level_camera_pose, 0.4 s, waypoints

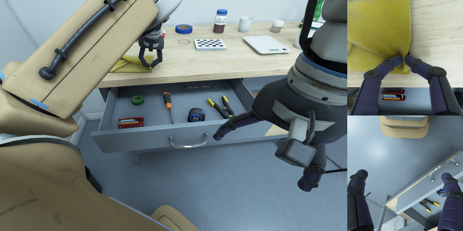R 146 237 121, 0 100 0, -79 0 62, 126, tips 0 -74 146, 0 74 147. L -101 320 595, -17 94 29, 98 17 5, 1, tips 0 7 146, 0 -11 147. Camera 495, 0 74 68, 100 0 0
R536559280500600500421500562126t500500500i500500500 L475580399483594529598517505001t500500500i500500500

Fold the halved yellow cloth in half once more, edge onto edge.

L475580399483594529598517505028t500517499i500488499
